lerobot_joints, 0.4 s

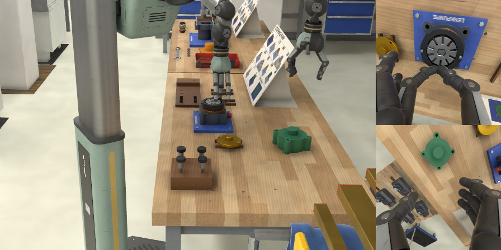R joints 109 42 -123 94 -71 14 16, 551 -292 258, -4 0 -100, -56 83 3, 75, tips 0 -47 145, 23 45 146, 0 45 147, -23 45 147. L joints 79 13 -108 106 -65 -12 62, 375 -25 124, -7 -13 -99, 46 87 -15, 0, tips 0 7 143, 23 -77 145, 0 -6 146, -23 -78 145. Torso joints 923. Base. Camera -657 -1524 806, 47 78 -41, 86 -51 1
{"right_j1.pos": 108.5, "right_j2.pos": 42.1, "right_j3.pos": -122.6, "right_j4.pos": 94.1, "right_j5.pos": -70.5, "right_j6.pos": 14.1, "right_j7.pos": 16.1, "right_grip.pos": 59, "right_thumb_x.pos": 0.0, "right_thumb_y.pos": -47.3, "right_thumb_z.pos": 144.5, "right_index_x.pos": 23.0, "right_index_y.pos": 45.3, "right_index_z.pos": 146.3, "right_middle_x.pos": 0.0, "right_middle_y.pos": 45.3, "right_middle_z.pos": 146.6, "right_ring_x.pos": -23.0, "right_ring_y.pos": 44.8, "right_ring_z.pos": 146.8, "left_j1.pos": 79.5, "left_j2.pos": 13.4, "left_j3.pos": -107.5, "left_j4.pos": 106.0, "left_j5.pos": -65.4, "left_j6.pos": -11.5, "left_j7.pos": 62.4, "left_grip.pos": 0, "left_thumb_x.pos": 0.0, "left_thumb_y.pos": 7.1, "left_thumb_z.pos": 143.5, "left_index_x.pos": 23.0, "left_index_y.pos": -77.4, "left_index_z.pos": 144.9, "left_middle_x.pos": 0.0, "left_middle_y.pos": -6.0, "left_middle_z.pos": 146.2, "left_ring_x.pos": -23.0, "left_ring_y.pos": -77.5, "left_ring_z.pos": 145.4, "t1.pos": 923.1, "forward.pos": 0.0, "left.pos": 0.0, "turn_left.pos": 0.0}

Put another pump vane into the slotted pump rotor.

{"right_j1.pos": 108.5, "right_j2.pos": 42.1, "right_j3.pos": -122.6, "right_j4.pos": 94.0, "right_j5.pos": -70.5, "right_j6.pos": 14.1, "right_j7.pos": 16.1, "right_grip.pos": 59, "right_thumb_x.pos": 0.0, "right_thumb_y.pos": -47.2, "right_thumb_z.pos": 144.5, "right_index_x.pos": 23.0, "right_index_y.pos": 46.0, "right_index_z.pos": 146.3, "right_middle_x.pos": 0.0, "right_middle_y.pos": 45.7, "right_middle_z.pos": 146.6, "right_ring_x.pos": -23.0, "right_ring_y.pos": 45.5, "right_ring_z.pos": 146.6, "left_j1.pos": 78.9, "left_j2.pos": 14.1, "left_j3.pos": -107.6, "left_j4.pos": 106.1, "left_j5.pos": -64.6, "left_j6.pos": -11.7, "left_j7.pos": 61.5, "left_grip.pos": 0, "left_thumb_x.pos": 0.0, "left_thumb_y.pos": -20.8, "left_thumb_z.pos": 125.5, "left_index_x.pos": 23.0, "left_index_y.pos": -77.4, "left_index_z.pos": 144.8, "left_middle_x.pos": 0.0, "left_middle_y.pos": 38.0, "left_middle_z.pos": 109.7, "left_ring_x.pos": -23.0, "left_ring_y.pos": -77.4, "left_ring_z.pos": 145.4, "t1.pos": 923.0, "forward.pos": 0.1, "left.pos": -0.1, "turn_left.pos": 0.0}
